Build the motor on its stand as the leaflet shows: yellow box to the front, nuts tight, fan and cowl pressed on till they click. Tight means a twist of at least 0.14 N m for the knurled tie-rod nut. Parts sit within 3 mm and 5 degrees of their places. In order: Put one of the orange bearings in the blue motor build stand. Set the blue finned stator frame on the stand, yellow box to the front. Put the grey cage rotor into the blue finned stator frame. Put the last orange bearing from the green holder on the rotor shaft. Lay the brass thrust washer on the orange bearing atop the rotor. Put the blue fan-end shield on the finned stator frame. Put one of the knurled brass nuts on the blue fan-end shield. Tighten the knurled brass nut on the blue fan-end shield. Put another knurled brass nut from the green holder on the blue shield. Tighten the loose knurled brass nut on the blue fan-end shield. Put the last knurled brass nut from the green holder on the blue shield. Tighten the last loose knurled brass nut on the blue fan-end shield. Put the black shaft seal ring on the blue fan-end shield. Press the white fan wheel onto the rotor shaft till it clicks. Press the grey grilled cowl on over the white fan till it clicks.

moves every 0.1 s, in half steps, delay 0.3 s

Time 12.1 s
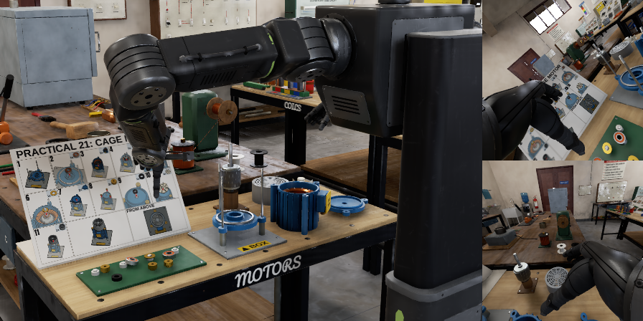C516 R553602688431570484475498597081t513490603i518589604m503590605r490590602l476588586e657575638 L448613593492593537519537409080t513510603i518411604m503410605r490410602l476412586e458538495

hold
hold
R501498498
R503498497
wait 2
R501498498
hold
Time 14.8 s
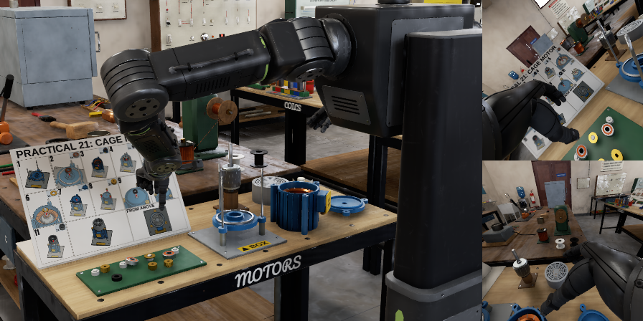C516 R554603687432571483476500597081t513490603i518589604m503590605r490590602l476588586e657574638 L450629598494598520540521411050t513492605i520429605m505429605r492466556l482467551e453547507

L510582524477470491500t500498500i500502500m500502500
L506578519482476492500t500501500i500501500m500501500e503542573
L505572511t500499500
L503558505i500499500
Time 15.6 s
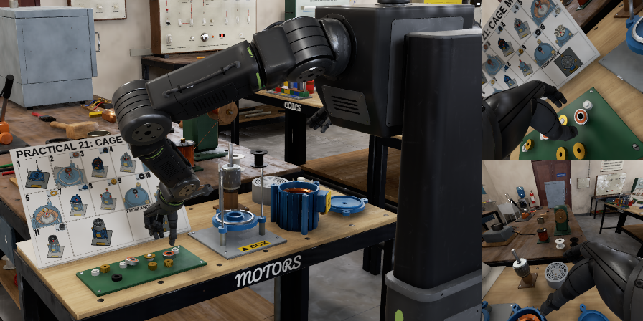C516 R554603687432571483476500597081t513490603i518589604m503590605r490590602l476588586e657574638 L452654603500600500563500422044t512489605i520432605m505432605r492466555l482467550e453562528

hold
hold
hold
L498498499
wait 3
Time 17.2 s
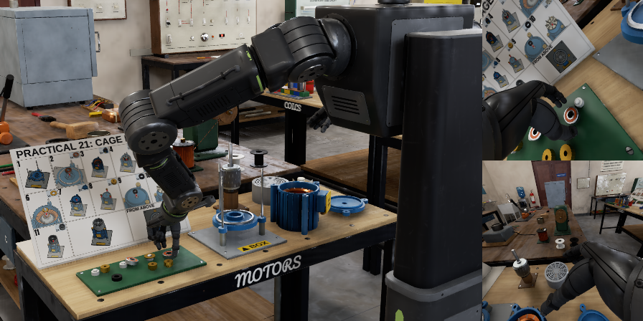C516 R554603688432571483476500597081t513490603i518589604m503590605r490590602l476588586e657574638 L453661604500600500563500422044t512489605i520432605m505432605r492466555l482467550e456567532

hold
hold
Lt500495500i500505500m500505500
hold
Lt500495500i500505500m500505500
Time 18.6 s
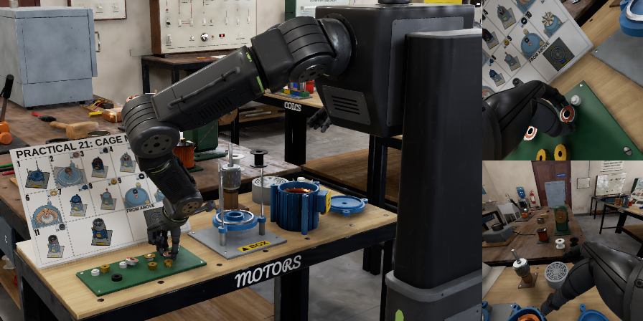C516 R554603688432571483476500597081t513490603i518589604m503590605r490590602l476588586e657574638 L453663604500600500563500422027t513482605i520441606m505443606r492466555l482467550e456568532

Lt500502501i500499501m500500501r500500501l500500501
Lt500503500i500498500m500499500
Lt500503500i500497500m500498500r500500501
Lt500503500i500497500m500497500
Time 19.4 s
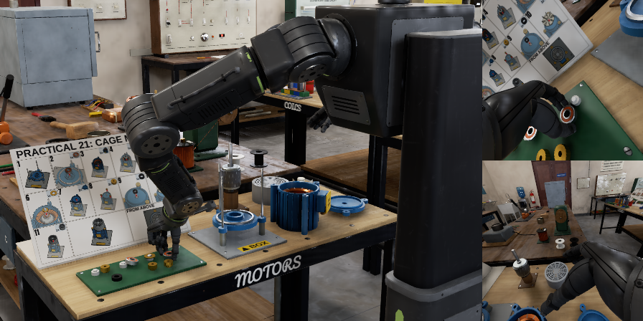C516 R554603687432571483476500597081t513490603i518589604m503590605r490590602l476588586e657574638 L453663604500600500563500422035t512486605i520437606m506439605r492466555l482467550e456568532

L500500498500500502500
L502500500500500508500t500497500
L504498499497500515500
Li500501500m500502500
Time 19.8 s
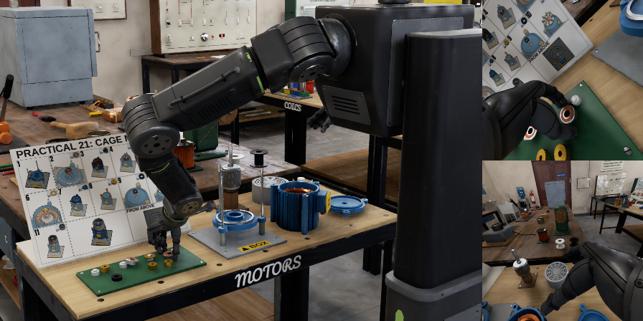C516 R554603687432571483476500597081t513490603i518589604m503590605r490590602l476588586e657574638 L453663604500600500563500422041t513488605i520434605m506434605r492466555l482467550e456568532

L504500499
L502500500501500504500t501498499i500502500
Li500501500
hold
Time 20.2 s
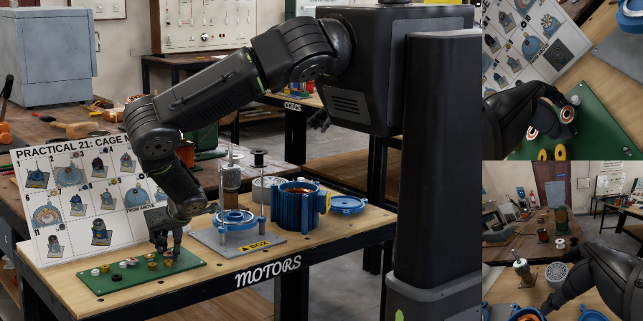C516 R554603688432571483476500597081t513490603i518589604m503590605r490590602l476588586e657574638 L454663604494600498563503422040t512487605i520434606m506435605r492466555l482467550e457569533

L500500498
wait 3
Lt500500501
L500502498
hold
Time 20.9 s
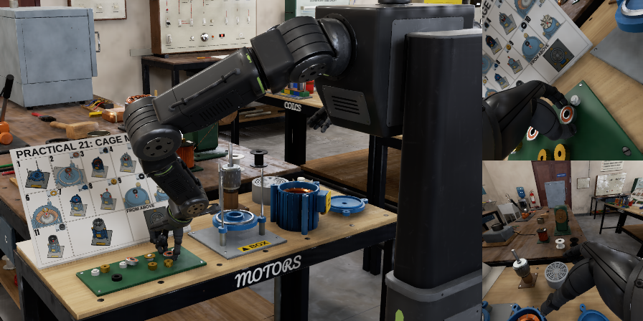C516 R554603687431571483476500597081t513490603i518589604m503590605r490590602l476588586e657574638 L454663604493600499563504422037t513485605i520435606m506435605r492466555l482467550e457569532

hold
Lt500497500i500503500m500503500
Lt500495500i500505500m500505500
Li500506500m500505500
Lt500495500i500506500m500505500
Lt500494500i500506500m500505500
Lt500494500i500506500m500505500
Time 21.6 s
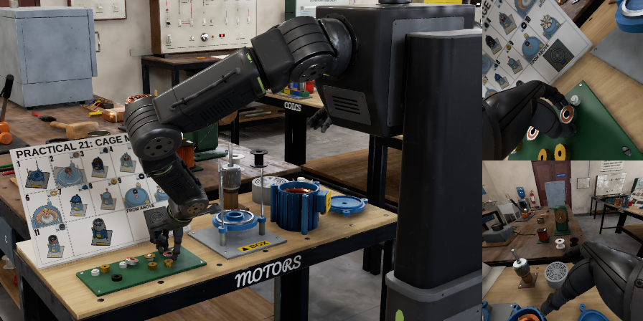C516 R554603687431571483476500597081t513490603i518589604m503590605r490590602l476588586e657574638 L454663604493600499563503422032t513484605i520440606m505440605r492466555l482467550e457569532

L500504498t500498500i500501500m500505500
Lt500494499i500503499m500501499
Lt501488497i499506498m500503498r500500499l500500499
Lt501482496i499508498m499505498r500500497l500500498
Lt501480496i499509498m499506498l501500498
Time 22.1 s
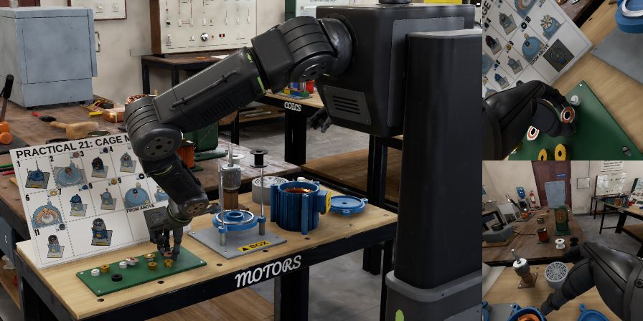C516 R554603688431571483476500597081t513490603i518589604m503590605r490590602l476588586e657574638 L454663604493600499563503422027t513484605i520444606m506445606r492466555l482467550e457569533

Lm500506498r500500498l501500498
Lt502482496r500500498l501500498
Li498509497r500500498
hold
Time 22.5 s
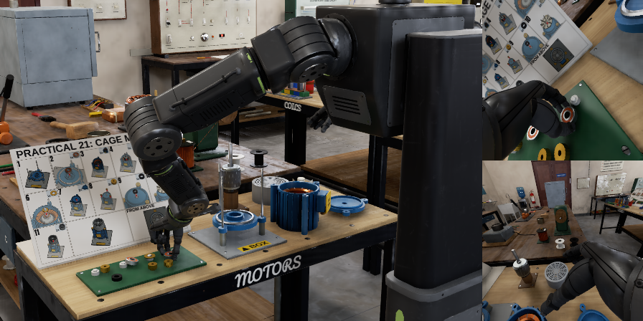C516 R554603687431571483476500597081t513490603i518589604m503590605r490590602l476588586e657574638 L454663604493600499563503422025t512482605i521444606m505445605r492466552l482467548e457569532

Lt502486497i498507498m499505498r500500498l500500498
Lt501488498i499506499m500503499r500500498
L500504498501500496500t501490498i499505499
L499504496504500489500t501492499i500505499m500502500r500499499l500499499
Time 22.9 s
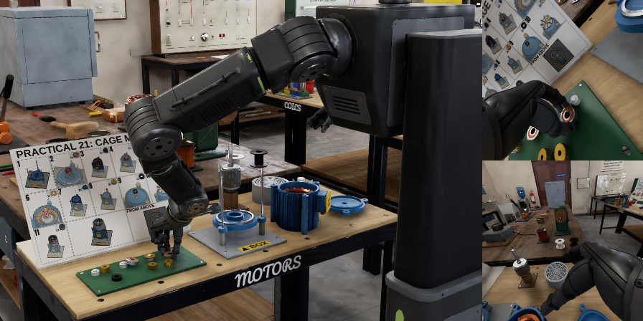C516 R554603687431571483476500597081t513490603i518589604m503590605r489590602l476588586e657574638 L454663604493600499563503422025t512482605i520444606m505445605r492466550l483467546e457569532

L497504497503500487500t501493499i500504499l500499500
L499502496504500489500t501494499m500502499r500499501
Ll500500501
L501502498m500501499r500500502l500500502
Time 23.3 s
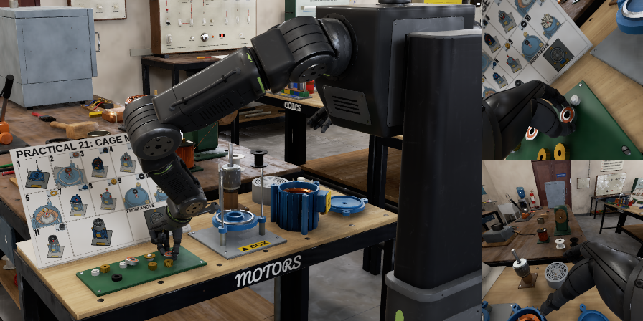C516 R554603688431571483476500597081t513490603i518589604m503590605r489590602l476588586e657574638 L454663604497600500563501422026t512482605i520444606m505444606r492466549l482466544e456568532

Lt501495499r500500502
hold
Lr500500501l500501501
Li499503499m500501500r500500501
Lt501493499i499504499m500502500
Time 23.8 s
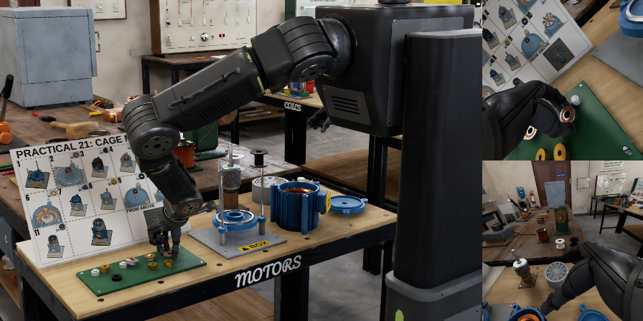C516 R554603688431571483476500597081t513490603i518589604m503590605r490590602l476588586e657574638 L454663604500600501563500422026t513483605i521444606m505444605r492466552l482467547e456568531

Lt501488498i499507498m500504499
Lt502483497i498510498m500507498r500500498l501499499
Lt502482496i498510497l501499498
hold
Lr499500498l500500498
hold
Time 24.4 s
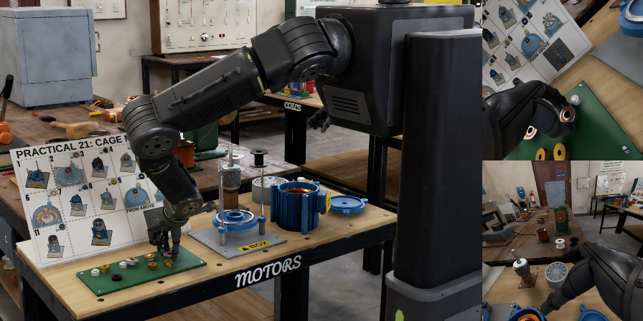C516 R554603687431571483476500597081t513490603i518589604m503590605r490590602l476588586e657574638 L454663604500600501563500422025t513482605i520444606m506445605r492465551l482466546e456568531

hold
R482502492508490500500 L501484498r500499498l500499499e493486506
R464506486515478503500 L502464500e489474496
R448510481521470503500 L505440503
R444510478521468503500 L512424506500502500500
R446510478521468503500 L521402512500504500500
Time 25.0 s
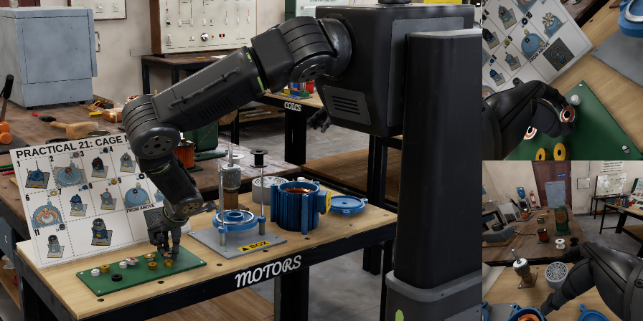C516 R552603687432571482473498596081t513490603i518589604m503590605r490590602l476588586e656575639 L454662604500600500563500422025t513482605i520444605m506445605r491465548l482466544e455566531

R446510478521466503500 L531384517500506500500
R446510478523466503500 L536370522500508500500e480440486
R446510478523466501500 L538366524500508500500
R446510480523468501500 L541368527500508500500
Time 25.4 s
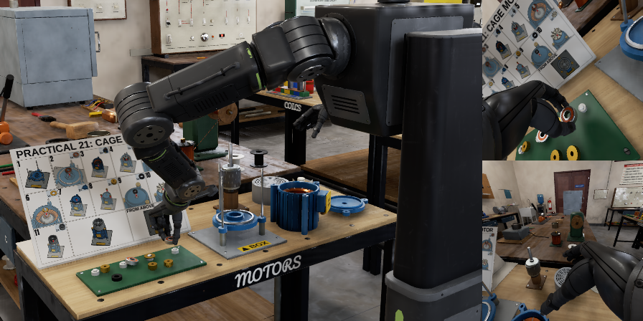C516 R543605684434572478456486589081t513490603i518589604m503590605r490590602l476588586e650576642 L456649605500600501562501422025t513482605i520444605m506445605r491465547l482465543e453559528

R444508480521468503500 L547378532498508499500
R444510478521466503500 L557396544498510499500
R446510478521466503500 L569416558500510498500
R446510480523466501500 L585442573500510500500e500496590
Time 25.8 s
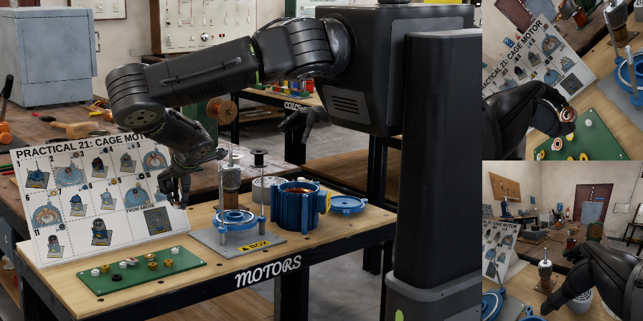C516 R533607680439575475439475575081t513490603i518589604m503590605r490590602l476588586e643576646 L462627610499600501559501419025t513482605i520444605m506445605r491465547l482465543e450550526

R446510480523468501500 L593460583500508500500
R444510480523466501500 L601474591500508500500
R446512478521466503500 L601482591500508500500
R446512478521466503500 L588494580500508500500e531518608
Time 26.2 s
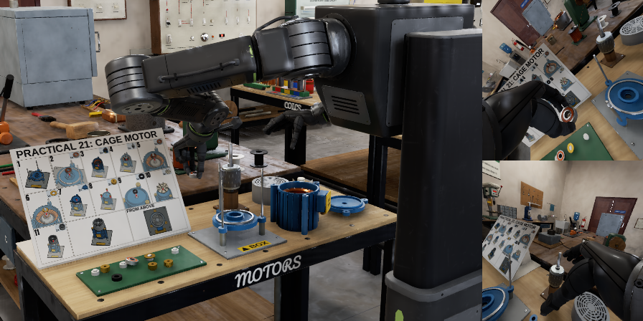C516 R524610677443577473426466558081t513490603i518589604m503590605r489590602l476588586e635575651 L474613620500600500554500416025t513482605i520444605m506445605r491465547l482465543e450549539

R446512478523466503500 L570512562500508500500e533518587
R447516477523468503500 L545538537e527524555
R449522477521470503500 L524558517502502500500e521532530
R453530476515478503500 L509572504
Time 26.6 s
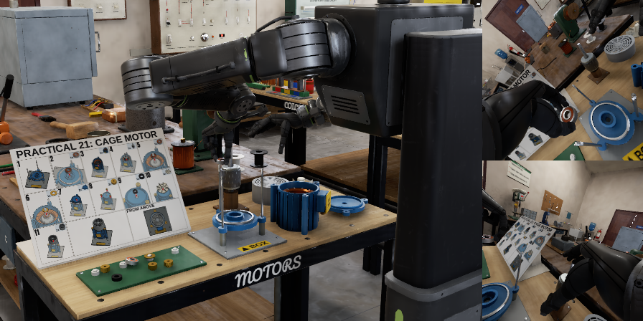C516 R514612673447580472417459538081t513490603i518589604m503590605r490590602l476588586e624579651 L490611635500600500550500414025t513482605i520444605m506445605r491465547l482465543e455552558

R456538479 L504578499
R459546481504496499500 L500580498
R463552482 L501580498
R465556483 L501580498e520538506
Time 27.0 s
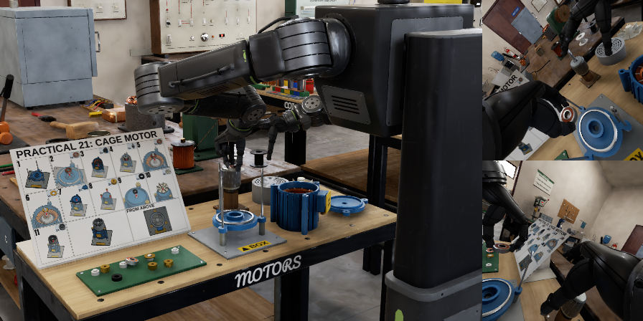C516 R506616670450582472413454519081t513490603i518589604m503590605r490590602l476588586e614583649 L494621639500600500549500413025t513482605i520444605m506445605r491465547l482465543e458558562

R468558485 L501580498e520536508
R468560485 L501580498
R470558484 L501574498
R478540487 L501552498
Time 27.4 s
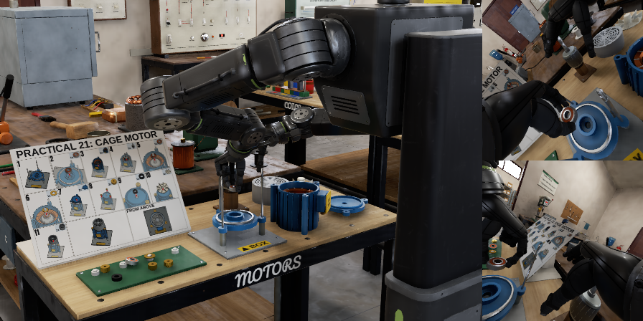C516 R499625668451583472413454518081t513490603i518589604m503590605r490590602l476588586e605587645 L494635639500600500549500413025t513482605i520444605m506445605r491465547l482465543e461565562

L501526498
hold
R501500498
hold
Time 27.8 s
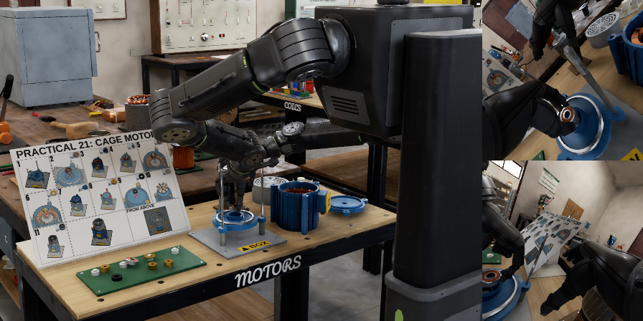C516 R494634665451583472413454518081t513490603i518589604m503590605r489590602l476588586e599590641 L494646639500600500549500413025t513482605i520444605m506445605r491465547l482465543e464570563

hold
hold
hold
hold
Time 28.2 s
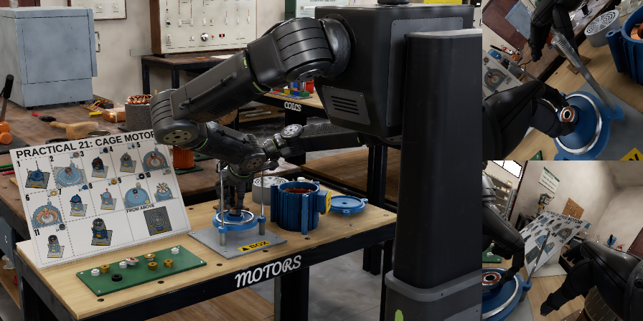C516 R494635665451583473413454518081t513490603i518589604m503590605r490590602l476588586e598590641 L494647639500600500549500413025t513482605i520444605m506445605r491465547l482465543e464570563

hold
L502496500
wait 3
L501500498502500500500t501484496i500508498m499506498r500499499l500500499
L499504496t501486497i500507498m499505498
L499506496t501488497m499504498
L499506496502500500500t501489498i499506499
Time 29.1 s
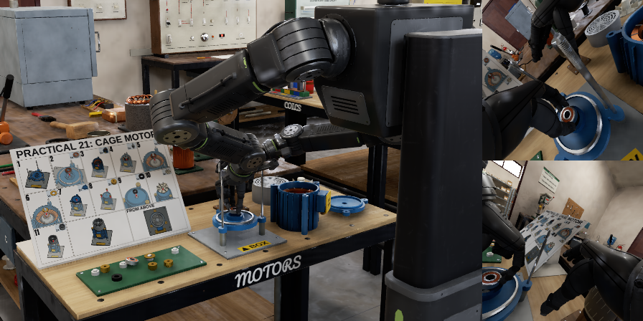C516 R494635665451583473413454518081t513490603i518589604m503590605r490590602l476588586e598590641 L494647639500600500549500413025t513482605i520444605m506445605r491465547l482465543e464570563

L501504498t501490498m500503499
Lt501491498r500500501l500500501
hold
Ll501500501
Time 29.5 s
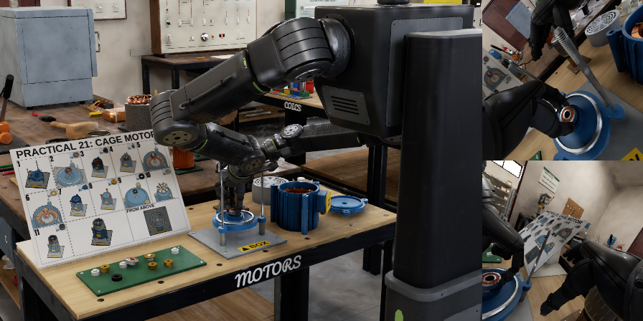C516 R494635665451583473413454518081t513490603i518589604m503590605r490590602l476588586e598590641 L494648638500600501549501413025t513482605i521444606m505445605r492464547l481465542e464571562

Lt501491499m500503499r500500501
hold
Lt501492499r500501501l500500501
Li499505498
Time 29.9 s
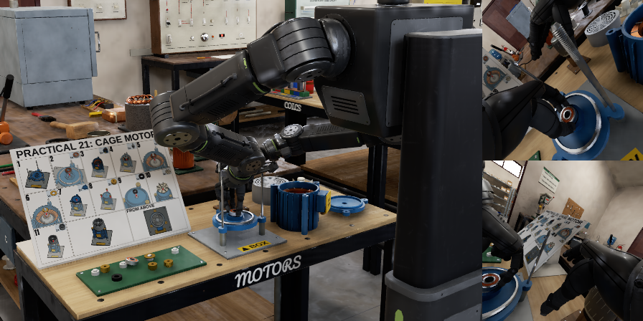C516 R494635665451583473413454518081t513490603i518589604m503590605r490590602l476588586e598590641 L494648638501600502549501413025t513482605i521444606m505445605r492464548l482465544e465571562

hold
hold
hold
L500498498501500498500
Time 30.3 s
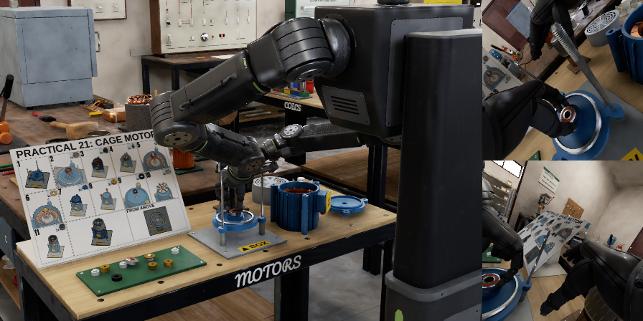C516 R494635665451583473413454518081t513490603i518589604m503590605r490590602l476588586e598590641 L494648638501600502549501413026t513483605i521444605m505445605r492465549l482465544e465571562

L499500496503500495500
L499500496503500495500
L500502498
hold
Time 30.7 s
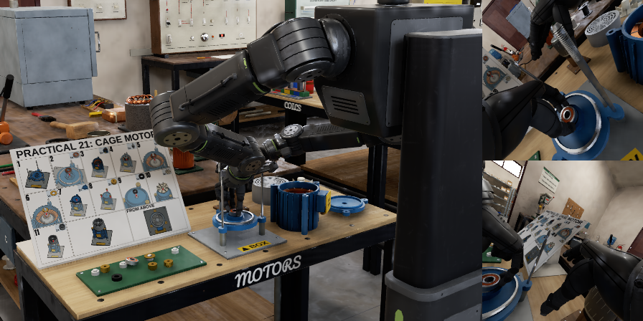C516 R494635665451583473413454518081t513490603i518589604m503590605r490590602l476588586e598590641 L494648638502600502549501413026t513483605i520444605m505445605r492465549l482465544e464571561

R502498500
hold
hold
hold
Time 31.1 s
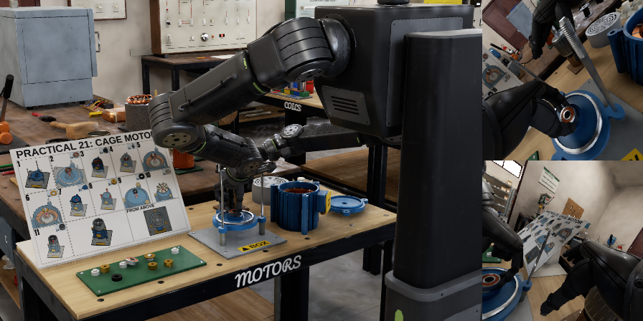C516 R494635665451583473413454518081t513490603i518589604m503590605r490590602l476588586e598590641 L493648638503600503549501413026t513483605i520444605m505445605r492465549l482465544e464571561

hold
L504500499
Li499505499m500502499l501501500
hold
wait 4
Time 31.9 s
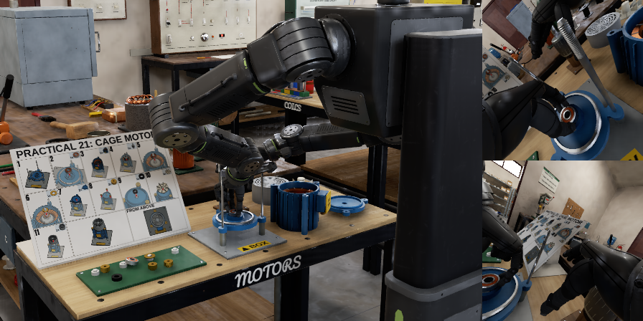C516 R494635665451583473413454518081t513490603i518589604m503590605r489590602l476588586e598590641 L494648638503600503549501413026t513483605i520444605m505445605r492465549l482466544e464571561

hold
L501500498t500492499m501501500r500500501l500500501
Lt500493499i499504499
Lt500494499r500500502l500500501
Lt501494499m500501500l500500501
hold
Lt501495499r500501501l500500501
hold
Lr500500501
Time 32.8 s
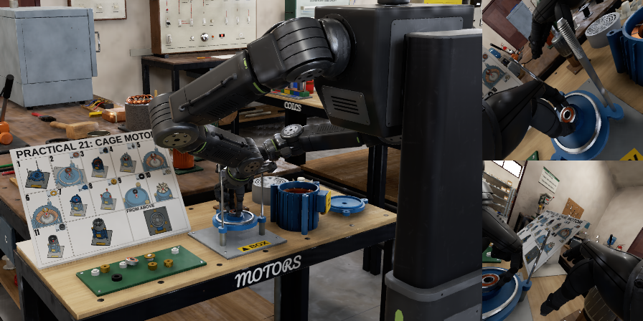C516 R494635665451583473413454518081t513490603i518589604m503590605r490590602l476588586e598590641 L494648638503600503549501413026t512483605i520444605m506444605r492465551l482466546e464571561

Ll501500501
Lr500500501
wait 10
L500498498
hold
hold
L502500500
hold
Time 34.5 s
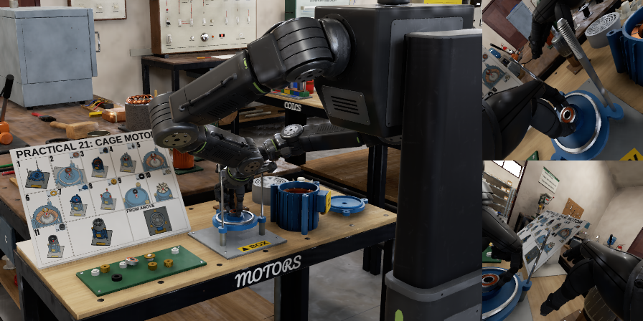C516 R494635665451583473413454518081t513490603i518589604m503590605r490590602l476588586e598590641 L494648638503600503549501413026t513483605i520444605m506444605r492466553l482466547e464571561

hold
Li500503500m500500501
hold
hold
hold
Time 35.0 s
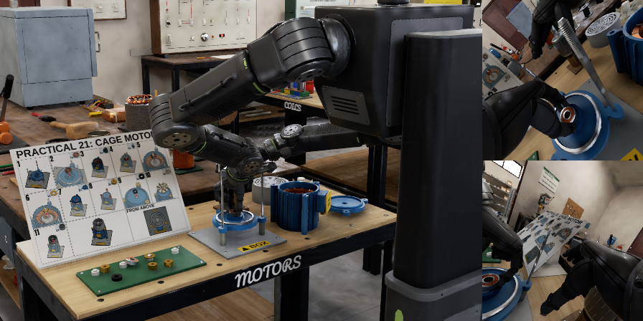C516 R494635665451583473413454518081t513490603i518589604m503590605r489590602l476588586e598590641 L494648638503600503549501413026t513483605i520444605m505445605r492466553l482466547e464571561

hold
L502500500
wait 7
L500500500
hold
hold
hold
hold
hold
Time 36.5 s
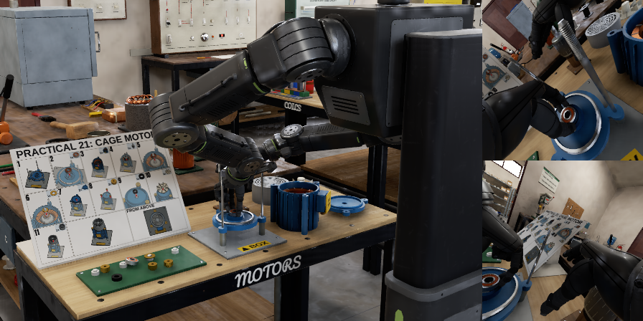C516 R494635665451583473413454518081t513490603i518589604m503590605r490590602l476588586e598590641 L494648638503600503549501413026t513483605i520444606m505445605r492466553l482466547e464571561

hold
hold
hold
hold
L501500498
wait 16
Lt500497500i500502500
Lt500501500i500501500
Li500499500m500499500
Lt500501500i500498500m500498500
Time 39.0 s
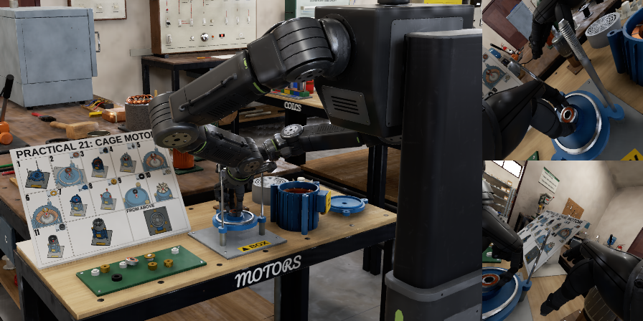C516 R494635665451583473413454518081t513490603i518589604m503590605r490590602l476588586e598590641 L494648638503600503549501413026t513483605i520444606m505444605r492466553l482466547e464571561

Lt500502500i500497500m500497500
Lt500503500i500496500m500496500
Lt500505500i500490499m500489500r500500501l500500501
Lt500502500i500493499m500488500r500500502
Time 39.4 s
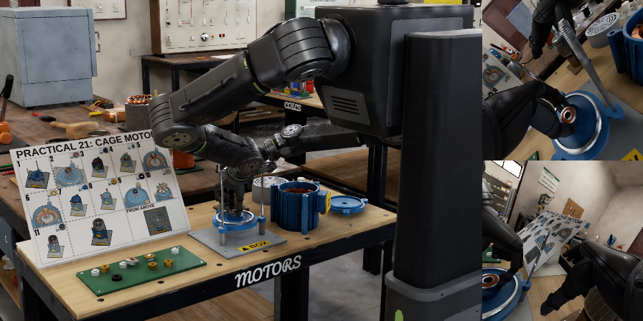C516 R494635665451583473413454518081t513490603i518589604m503590605r490590602l476588586e598590641 L494648638503600503549501413029t513485605i520443606m505444605r492466553l482466547e464571561

Lt500499500l500500501
Lm500499500l500500501
Li499500500m500502500r500500501
Lm500503500l500501501
